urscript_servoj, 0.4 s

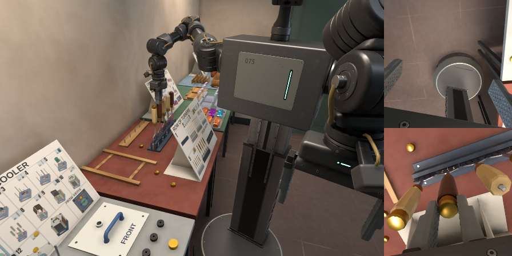R joints 72 140 -95 131 -68 -1 157, 18 -592 271, 0 -1 -100, -97 -23 0, 24. L joints 129 21 -129 85 -71 38 147, 581 252 465, 0 0 -100, 0 -100 0, 110. Torso joints 837. Camera 917 219 747, -74 -48 -47, -56 83 3
servoj([1.2617, 2.4511, -1.6641, 2.2917, -1.1942, -0.0152, 2.7401]) # right
rq_move(200) # right
servoj([2.2504, 0.3684, -2.2445, 1.4781, -1.2454, 0.6589, 2.5722]) # left
rq_move(0) # left
set_torso([0.837])

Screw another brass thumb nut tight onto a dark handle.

servoj([1.2593, 2.4508, -1.6659, 2.2925, -1.1902, -0.0163, 2.6183]) # right
rq_move(165) # right
